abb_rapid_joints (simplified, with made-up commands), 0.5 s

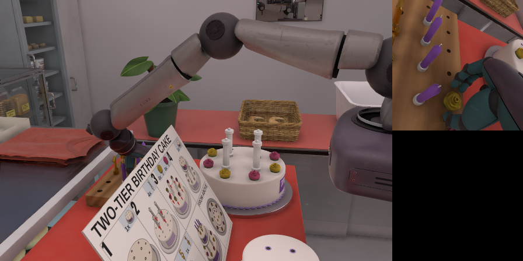R joints -1 82 22 48 121 -78 -45, 666 -4 55, 0 -1 -100, -18 -98 1, 40, tips 15 19 124, 24 74 126, 6 74 125, -10 40 66, -22 39 60. Torso joints 866. Base. Camera 107 727 539, 43 -83 -35, -89 -45 -2
MoveAbsJ [-1.2,82.0,21.8,48.0,121.0,-77.7,-44.5], v10, fine, tool0;
g_MoveTo 39.8;
Set_thumb [15.0,19.3,124.5];
Set_index [24.1,74.0,125.5];
Set_middle [6.5,74.3,125.1];
Set_ring [-9.9,40.4,66.1];
Set_little [-21.5,38.9,59.5];
Set_torso [866.0];
Set_base [0.0,0.0,0.0];

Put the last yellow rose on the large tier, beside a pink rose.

MoveAbsJ [-1.3,82.2,21.8,48.0,121.0,-77.5,-44.4], v10, fine, tool0;
g_MoveTo 27.8;
Set_thumb [15.0,25.3,124.5];
Set_index [24.1,66.5,125.6];
Set_middle [6.4,68.2,125.1];
Set_ring [-9.9,40.4,66.2];
Set_little [-21.2,39.0,59.4];
